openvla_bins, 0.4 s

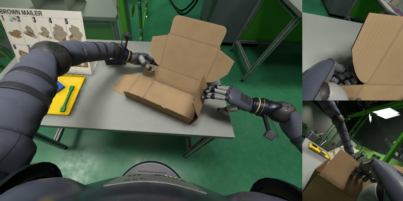R 241 12 549, -64 13 76, -65 -62 -44, 82, tips 15 -2 125, 21 95 125, 4 95 125, -13 95 121, -27 96 107. L 17 -172 713, 75 66 6, -42 54 -73, 29, tips 15 -25 124, 21 -69 125, 4 -70 126, -12 -70 122, -27 -72 109. Camera 1375, 0 -53 -85

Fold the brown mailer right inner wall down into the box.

128 128 128 128 128 128 218 128 128 128 128 128 128 128 128 128 128 128 128 128 128 128 127 128 127 130 128 128 54 128 124 128 128 132 128 128 133 127 128 133 128 128 132 128
